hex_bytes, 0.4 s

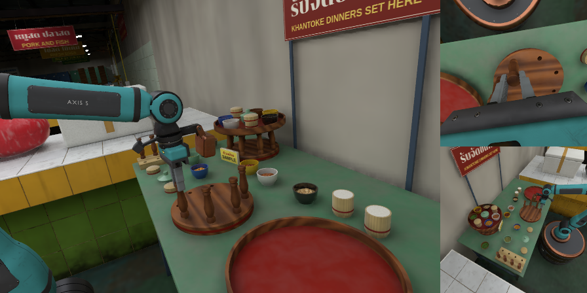R -161 322 676, 0 100 0, -49 0 87, 25. Base. Camera 465, -4 31 95, 99 13 0

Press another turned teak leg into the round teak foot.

7F97FD83C800800800FFF800800800
